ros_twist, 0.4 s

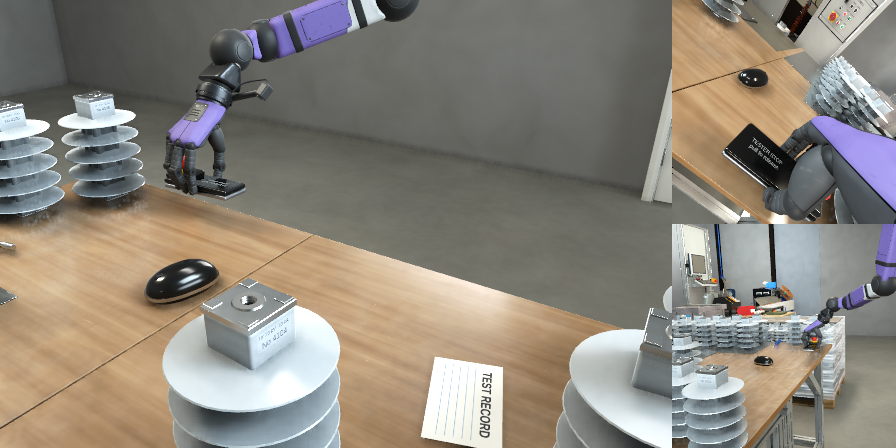R 400 -248 64, -1 -1 -100, 100 2 -1, 49, tips 15 14 122, 21 78 123, 4 78 123, -13 78 120, -28 75 108. Base. Camera 1057 486 428, -75 -51 -42, -56 83 -1

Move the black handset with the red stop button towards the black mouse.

twist: {linear: {x: 0.031, y: 0.074, z: 0.001}, angular: {x: 0.00, y: 0.00, z: 0.00}}
gripper: {position: 0.034}
thumb: {thumb_x: 0.000, thumb_y: 0.000, thumb_z: 0.000}
index: {index_x: 0.000, index_y: 0.000, index_z: 0.000}
middle: {middle_x: 0.000, middle_y: 0.000, middle_z: 0.000}
ring: {ring_x: 0.000, ring_y: 0.000, ring_z: 0.000}
little: {little_x: 0.000, little_y: 0.000, little_z: 0.000}
cmd_vel: {linear: {x: 0.000, y: 0.000}, angular: {z: 0.000}}
